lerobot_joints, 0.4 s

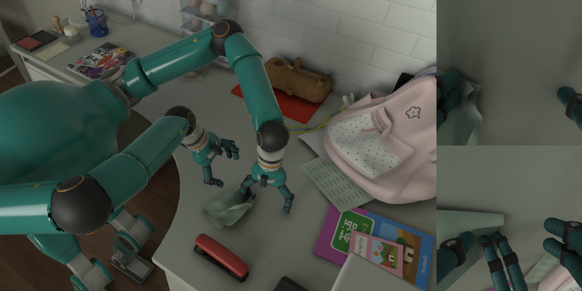R joints 149 17 -88 93 87 -60 17, 414 255 81, 29 37 -88, -16 93 34, 69, tips 0 -44 145, 12 43 147, -12 43 147. L joints -27 141 53 96 -63 64 46, 541 265 20, 6 -5 -100, 99 12 5, 99, tips 0 58 146, 12 -57 147, -12 -58 146. Torso joints 269. Camera 754 -259 829, -40 56 -73, 82 57 -1
{"right_j1.pos": 148.9, "right_j2.pos": 17.2, "right_j3.pos": -88.4, "right_j4.pos": 93.1, "right_j5.pos": 87.1, "right_j6.pos": -60.2, "right_j7.pos": 16.8, "right_grip.pos": 55, "right_thumb_x.pos": 0.0, "right_thumb_y.pos": -43.6, "right_thumb_z.pos": 145.2, "right_index_x.pos": 11.5, "right_index_y.pos": 42.8, "right_index_z.pos": 146.5, "right_middle_x.pos": -11.5, "right_middle_y.pos": 42.8, "right_middle_z.pos": 146.5, "left_j1.pos": -26.6, "left_j2.pos": 141.0, "left_j3.pos": 53.4, "left_j4.pos": 95.8, "left_j5.pos": -63.0, "left_j6.pos": 64.0, "left_j7.pos": 45.8, "left_grip.pos": 78, "left_thumb_x.pos": 0.0, "left_thumb_y.pos": 58.5, "left_thumb_z.pos": 145.7, "left_index_x.pos": 11.5, "left_index_y.pos": -57.1, "left_index_z.pos": 146.8, "left_middle_x.pos": -11.5, "left_middle_y.pos": -57.6, "left_middle_z.pos": 146.4, "t1.pos": 268.6}

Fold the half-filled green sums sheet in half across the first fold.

{"right_j1.pos": 147.7, "right_j2.pos": 5.3, "right_j3.pos": -88.6, "right_j4.pos": 73.8, "right_j5.pos": 91.0, "right_j6.pos": -64.2, "right_j7.pos": -3.3, "right_grip.pos": 55, "right_thumb_x.pos": 0.0, "right_thumb_y.pos": -43.4, "right_thumb_z.pos": 145.3, "right_index_x.pos": 11.5, "right_index_y.pos": 43.1, "right_index_z.pos": 146.5, "right_middle_x.pos": -11.5, "right_middle_y.pos": 43.1, "right_middle_z.pos": 146.6, "left_j1.pos": -26.8, "left_j2.pos": 140.5, "left_j3.pos": 52.7, "left_j4.pos": 97.3, "left_j5.pos": -65.1, "left_j6.pos": 61.4, "left_j7.pos": 47.2, "left_grip.pos": 66, "left_thumb_x.pos": 0.0, "left_thumb_y.pos": 57.9, "left_thumb_z.pos": 145.6, "left_index_x.pos": 11.5, "left_index_y.pos": -48.1, "left_index_z.pos": 148.8, "left_middle_x.pos": -11.5, "left_middle_y.pos": -57.3, "left_middle_z.pos": 146.7, "t1.pos": 268.3}
